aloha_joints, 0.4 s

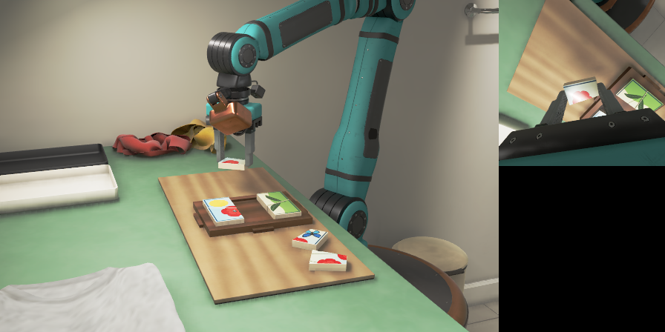R joints -49 -22 127 0 75 -22, 297 269 84, 0 0 -100, -95 32 0, 57. Camera 146 1482 459, 9 -95 -31, -100 -10 -1
[-0.852, -0.389, 2.223, -0.004, 1.308, -0.391, 0.52]

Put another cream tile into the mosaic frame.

[-0.976, -0.329, 2.185, -0.004, 1.287, -0.607, 0.47]
